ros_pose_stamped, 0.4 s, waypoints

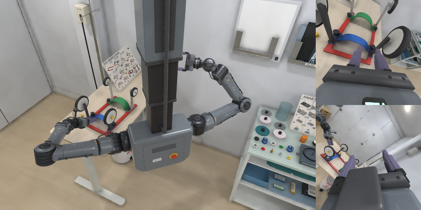R 329 -193 1509, 50 87 3, 38 -24 89, 82. L 457 362 1054, 56 -68 -47, -67 -71 23, 39. Base. Camera -821 249 2228, 72 -21 -66, -29 -96 -1
right_pose: {position: {x: 0.3295, y: -0.1935, z: 1.5092}, orientation: {x: 0.332, y: 0.614, z: 0.716, w: 0.018}}
right_gripper: {position: 0.0819}
left_pose: {position: {x: 0.4571, y: 0.3617, z: 1.0536}, orientation: {x: 0.818, y: -0.261, z: 0.430, w: 0.279}}
left_gripper: {position: 0.0387}
base: {forward: 0.0000, left: 0.0000, turn_left: 0.000}

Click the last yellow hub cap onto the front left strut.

right_pose: {position: {x: 0.3297, y: -0.1934, z: 1.4213}, orientation: {x: 0.332, y: 0.614, z: 0.716, w: 0.018}}
left_pose: {position: {x: 0.4571, y: 0.3613, z: 0.9661}, orientation: {x: 0.818, y: -0.261, z: 0.430, w: 0.279}}
